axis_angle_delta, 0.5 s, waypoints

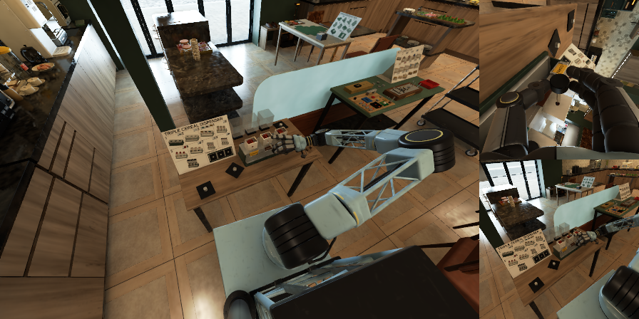R 572 -246 150, 24 90 -36, -4 38 92, 33, tips 0 -28 176, 30 21 177, 0 28 179, -30 103 172. Base. Camera 11 181 937, 57 -18 -80, -30 -96 0

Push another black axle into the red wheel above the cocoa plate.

position: 1.6 0.1 -0.1; rotation: -0.90 -0.20 0.40 3.1; gripper: 1.8; thumb: 0.0 0.4 -0.1; index: 0.0 0.0 -0.1; middle: 0.0 -0.8 -0.2; ring: 0.0 0.0 0.0
base: 0.0 0.0 0.0
